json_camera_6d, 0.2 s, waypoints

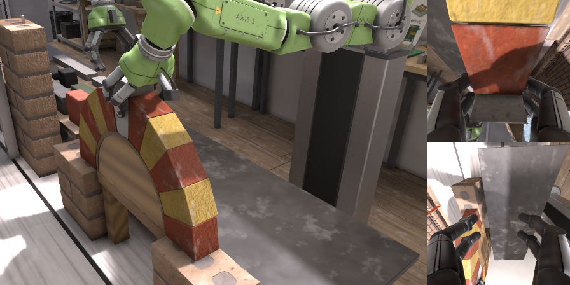R -267 -213 1084, 13 96 25, 77 -26 58, 70, tips 18 -43 146, 18 42 146, -18 43 146, -18 -43 146. L -159 -80 787, -40 51 76, -77 26 -58, 49, tips 18 32 146, 18 -33 146, -18 -33 146, -18 33 146. Base. Camera 550, 3 -90 -44
{"right": {"position": [-0.267, -0.213, 1.084], "rotation": [-0.622, -0.111, 0.775, 0.772, -0.257, 0.582], "gripper": 0.070, "thumb": [0.018, -0.043, 0.146], "index": [0.018, 0.042, 0.146], "middle": [-0.018, 0.043, 0.146], "ring": [-0.018, -0.043, 0.146]}, "left": {"position": [-0.159, -0.080, 0.787], "rotation": [0.496, 0.818, -0.290, -0.771, 0.262, -0.580], "gripper": 0.049, "thumb": [0.018, 0.032, 0.146], "index": [0.018, -0.033, 0.146], "middle": [-0.018, -0.033, 0.146], "ring": [-0.018, 0.033, 0.146]}, "base": [0.000, 0.000, 0.000]}

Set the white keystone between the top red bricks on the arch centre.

{"right": {"position": [-0.268, -0.213, 1.084], "rotation": [-0.622, -0.111, 0.775, 0.772, -0.257, 0.582], "gripper": 0.071, "thumb": [0.018, -0.043, 0.146], "index": [0.018, 0.044, 0.146], "middle": [-0.018, 0.043, 0.147], "ring": [-0.018, -0.044, 0.146]}, "left": {"position": [-0.159, -0.079, 0.787], "rotation": [0.493, 0.820, -0.292, -0.778, 0.265, -0.570], "gripper": 0.051, "thumb": [0.018, 0.034, 0.146], "index": [0.018, -0.034, 0.146], "middle": [-0.018, -0.034, 0.146], "ring": [-0.018, 0.034, 0.146]}, "base": [0.000, 0.000, 0.000]}
